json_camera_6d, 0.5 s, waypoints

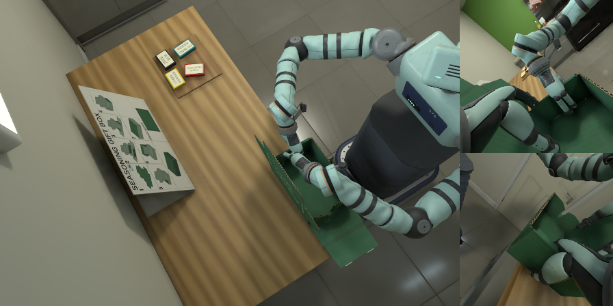R 226 -2 1356, 6 34 94, 36 87 -34, 5, tips 11 40 102, 18 56 104, 4 59 104. L 214 42 1237, 0 25 97, 68 71 -18, 70, tips 13 4 104, 18 -74 107, 3 -83 105. Base. Camera 2190, -9 -33 -94
{"right": {"position": [0.226, -0.002, 1.356], "rotation": [0.933, -0.353, 0.071, 0.356, 0.872, -0.337], "gripper": 0.005, "thumb": [0.011, 0.040, 0.102], "index": [0.018, 0.056, 0.104], "middle": [0.004, 0.059, 0.104]}, "left": {"position": [0.214, 0.042, 1.237], "rotation": [0.731, -0.660, 0.172, 0.682, 0.708, -0.184], "gripper": 0.070, "thumb": [0.013, 0.004, 0.104], "index": [0.018, -0.074, 0.107], "middle": [0.003, -0.083, 0.105]}, "base": [0.000, 0.000, 0.000]}

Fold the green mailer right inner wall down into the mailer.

{"right": {"position": [0.228, -0.004, 1.356], "rotation": [0.911, -0.403, 0.087, 0.408, 0.848, -0.338], "gripper": 0.000, "thumb": [0.013, 0.055, 0.094], "index": [0.018, 0.049, 0.102], "middle": [0.004, 0.055, 0.103]}, "left": {"position": [0.260, 0.074, 1.176], "rotation": [0.570, -0.790, 0.225, 0.818, 0.572, -0.064], "gripper": 0.074, "thumb": [0.013, 0.004, 0.105], "index": [0.018, -0.083, 0.105], "middle": [0.003, -0.083, 0.105]}, "base": [0.000, 0.000, -0.001]}
